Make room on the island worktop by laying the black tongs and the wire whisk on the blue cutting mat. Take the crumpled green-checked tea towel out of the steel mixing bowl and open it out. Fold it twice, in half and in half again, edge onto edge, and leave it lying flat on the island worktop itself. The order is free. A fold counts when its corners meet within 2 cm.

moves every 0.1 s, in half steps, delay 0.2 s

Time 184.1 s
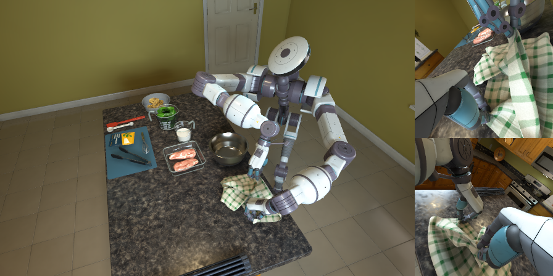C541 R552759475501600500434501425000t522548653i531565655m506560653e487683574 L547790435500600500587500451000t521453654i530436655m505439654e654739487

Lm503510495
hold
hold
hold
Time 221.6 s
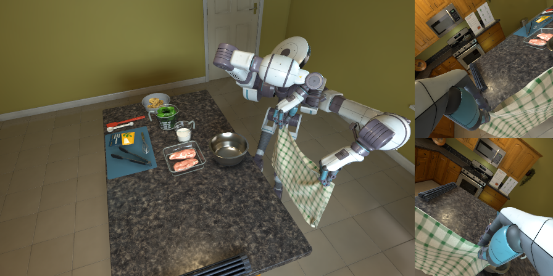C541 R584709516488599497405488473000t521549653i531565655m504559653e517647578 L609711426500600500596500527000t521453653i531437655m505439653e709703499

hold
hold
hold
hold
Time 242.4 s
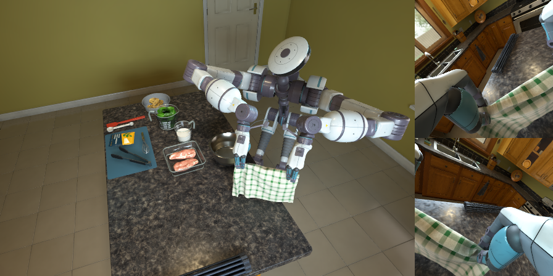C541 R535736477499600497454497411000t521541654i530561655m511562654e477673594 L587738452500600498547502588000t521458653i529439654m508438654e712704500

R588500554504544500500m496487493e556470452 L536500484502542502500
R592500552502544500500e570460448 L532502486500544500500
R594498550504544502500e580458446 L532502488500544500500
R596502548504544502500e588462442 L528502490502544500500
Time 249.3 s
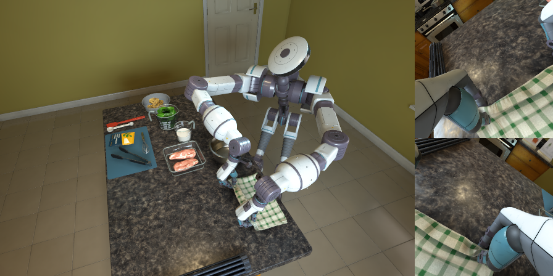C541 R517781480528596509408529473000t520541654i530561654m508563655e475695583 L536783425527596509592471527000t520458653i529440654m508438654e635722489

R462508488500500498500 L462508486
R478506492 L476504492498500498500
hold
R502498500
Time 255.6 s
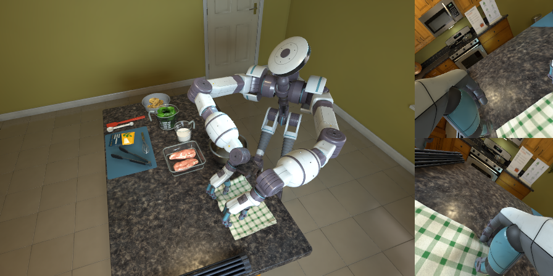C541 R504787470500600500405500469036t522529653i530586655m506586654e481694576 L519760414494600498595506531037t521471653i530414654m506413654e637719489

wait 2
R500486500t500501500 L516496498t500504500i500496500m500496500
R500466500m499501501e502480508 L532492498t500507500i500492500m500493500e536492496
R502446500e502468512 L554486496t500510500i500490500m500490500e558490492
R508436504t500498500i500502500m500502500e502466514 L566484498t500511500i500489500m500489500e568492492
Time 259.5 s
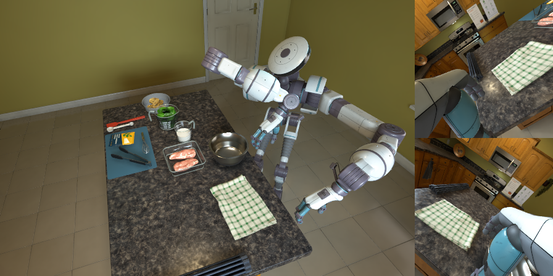C541 R566739515485599492413483454090t521502653i530613655m505613654e502653583 L600757416497600499595504532090t521497653i530387654m506387654e710720497

done
